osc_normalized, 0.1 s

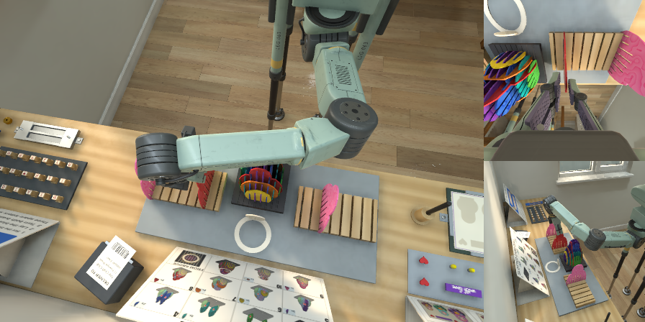R 669 -252 994, -25 -1 -97, 1 -100 0, 14. Camera 870 -55 1650, -36 -14 -92, -22 97 -6

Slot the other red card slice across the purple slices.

[0.000, 0.000, 0.000, 0.000, 0.000, 0.000, 0.77]
